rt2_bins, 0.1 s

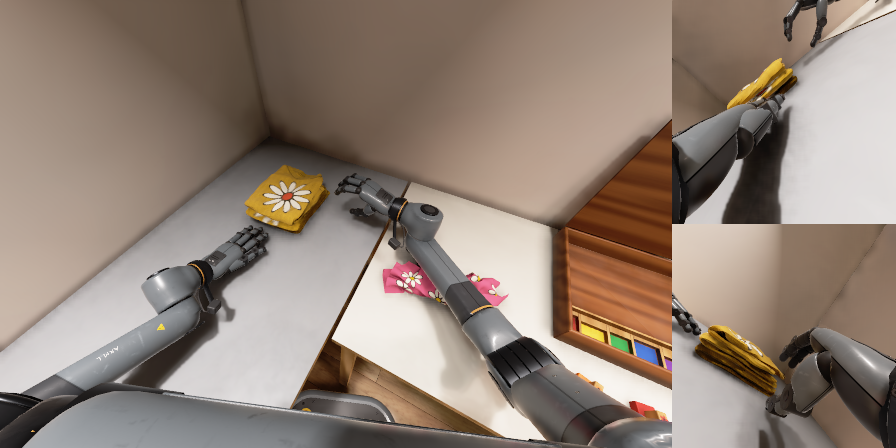R 633 29 849, 38 67 -64, 31 56 77, 57, tips 17 10 124, 27 83 124, 6 83 124, -16 83 121. L 450 293 746, 30 -12 -95, -89 33 -32, 28, tips 59 -103 74, 33 -143 96, 6 -152 101, -22 -145 97. Base. Camera 126 8 1372, 62 7 -78, 11 -99 0

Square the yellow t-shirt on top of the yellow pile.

0 128 128 128 128 128 128 104 128 128 128 128 128 128 128 128 128 128 128 128 129 127 128 128 128 128 180 128 128 128 128 128 128 128 128 128 128 128 128 128 128 128
